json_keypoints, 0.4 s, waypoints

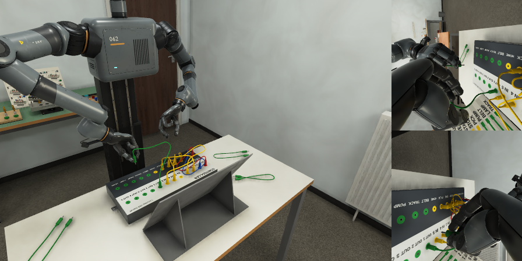R 293 -117 188, 57 26 -78, -50 86 -8, 4, tips 17 35 124, 24 56 125, 6 55 125, -14 43 56. L 304 76 245, 70 -26 -67, 35 94 0, 25, tips 17 -26 124, 25 -68 125, 6 -67 124, -13 -41 67. Base. Camera 1104 -448 763, -68 57 -46, 63 77 2
{"right": {"points": [224.2, -148.0, 281.6, 298.8, -126.8, 189.3, 286.8, -106.2, 187.4], "thumb": [17.0, 35.2, 123.9], "index": [24.3, 55.8, 124.6], "middle": [5.6, 55.5, 125.1], "ring": [-13.6, 42.9, 56.0]}, "left": {"points": [220.6, 107.7, 324.9, 312.1, 97.2, 244.7, 296.4, 55.3, 244.8], "thumb": [16.9, -26.2, 123.6], "index": [25.4, -67.5, 124.7], "middle": [5.6, -67.3, 124.4], "ring": [-13.1, -40.6, 66.8]}, "base": [0.0, 0.0, 0.000]}

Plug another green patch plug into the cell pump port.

{"right": {"points": [215.4, -156.7, 238.8, 286.3, -134.6, 144.1, 276.3, -117.4, 142.7], "thumb": [17.4, 44.8, 121.1], "index": [24.3, 52.8, 123.6], "middle": [5.6, 47.8, 121.4], "ring": [-13.4, 42.5, 56.4]}, "left": {"points": [220.1, 107.2, 325.0, 311.8, 97.2, 244.9, 295.8, 54.3, 244.9], "thumb": [16.7, -25.8, 123.4], "index": [25.0, -67.7, 124.8], "middle": [5.6, -67.6, 124.5], "ring": [-13.1, -40.6, 67.4]}}
